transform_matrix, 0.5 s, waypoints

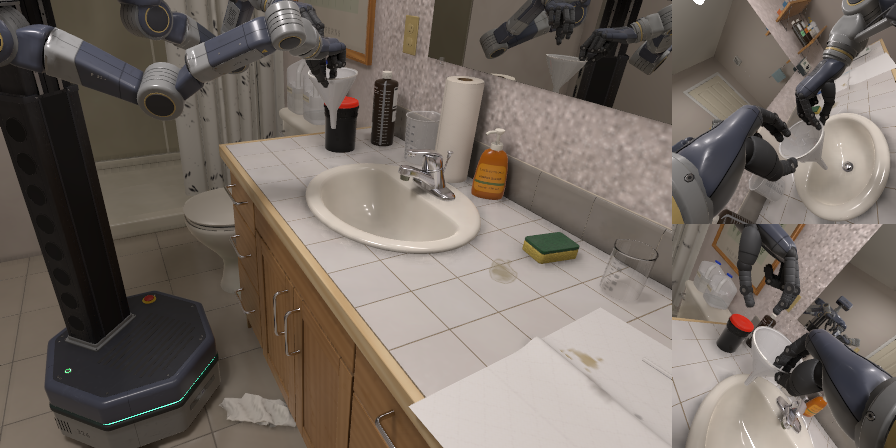R 592 183 1095, 7 45 -89, 12 88 46, 0, tips 15 39 124, 26 49 125, 6 53 125, -10 43 56, -22 42 51. L 515 258 1152, 45 -9 -89, -87 19 -46, 34, tips 15 -22 124, 24 -71 126, 7 -71 125, -10 -40 66, -21 -39 60. Camera 967 -859 1324, -27 83 -49, 94 33 3
right matrix: -0.990 0.125 0.066 0.592 0.141 0.880 0.453 0.183 -0.002 0.458 -0.889 1.095; gripper: 0.000; thumb: 0.015 0.039 0.124; index: 0.026 0.049 0.125; middle: 0.006 0.053 0.125; ring: -0.010 0.043 0.056; little: -0.022 0.042 0.051
left matrix: -0.208 -0.870 0.448 0.515 -0.978 0.186 -0.094 0.258 -0.001 -0.457 -0.889 1.152; gripper: 0.034; thumb: 0.015 -0.022 0.124; index: 0.024 -0.071 0.126; middle: 0.007 -0.071 0.125; ring: -0.010 -0.040 0.066; little: -0.021 -0.039 0.060

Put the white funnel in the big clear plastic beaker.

right matrix: -0.990 0.127 0.065 0.592 0.143 0.879 0.455 0.183 0.000 0.460 -0.888 1.095; thumb: 0.021 0.065 0.112; index: 0.019 0.034 0.117; middle: 0.005 0.041 0.119; ring: -0.011 0.042 0.056
left matrix: -0.207 -0.855 0.475 0.521 -0.977 0.209 -0.049 0.252 -0.057 -0.474 -0.879 1.122; gripper: 0.019; thumb: 0.016 -0.034 0.122; index: 0.024 -0.064 0.124; middle: 0.006 -0.065 0.124; little: -0.021 -0.040 0.059
